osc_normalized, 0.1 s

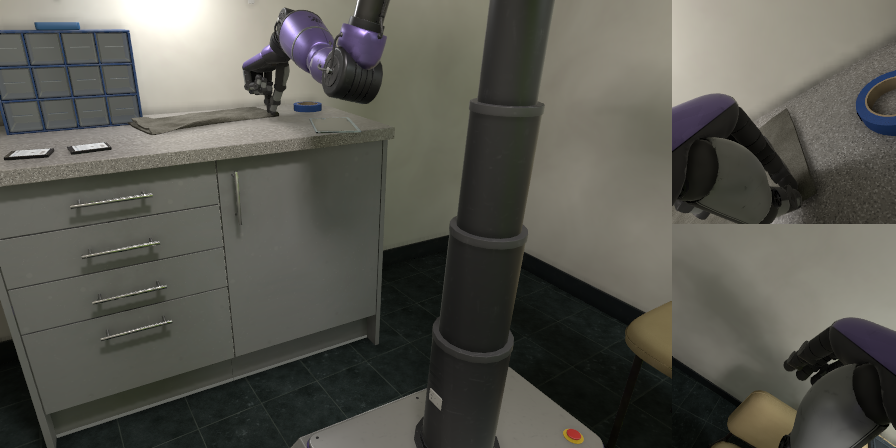R 660 78 1328, 0 0 -100, 100 0 0, 168, tips 26 -18 216, 37 182 218, 7 183 219, -22 184 213, -49 181 180. L -57 1040 949, -3 11 -99, 24 -96 -12, 0, tips 26 -73 217, 29 -93 219, 11 -75 122, -17 -70 108, -37 -70 97. Camera -663 -636 1231, 43 82 -39, 89 -46 0

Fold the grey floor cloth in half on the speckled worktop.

[0.000, 0.000, 0.000, 0.000, 0.000, 0.000, -1.00, 0.000, 0.000, 0.000, 0.000, 0.000, 0.000, 0.000, 0.000, 0.000, 0.000, 0.000, 0.000, 0.000, 0.000, 0.000, -0.001, 0.002, 0.025, -0.008, -0.003, -0.013, 0.79, -0.006, 0.056, 0.000, -0.006, -0.067, 0.008, 0.004, 0.000, 0.012, 0.000, 0.000, 0.000, -0.001, 0.003, 0.007]
